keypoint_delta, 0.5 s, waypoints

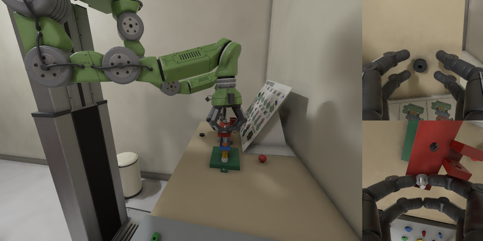R 142 211 536, 1 100 -8, 100 0 7, 14, tips 18 -15 130, 18 15 131, -18 8 128, -18 -7 128. L 223 302 1004, 0 100 0, 43 0 90, 38, tips 19 27 146, 18 -27 146, -18 -27 147, -18 27 146. Base. Camera 345, -2 28 96, 100 6 0

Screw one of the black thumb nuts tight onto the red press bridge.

R499502500514499502486499500t500503499i500491495m500499500r500501500 L499504497501499503497499495t500500500i500500500m500499500r500500500 B500500500
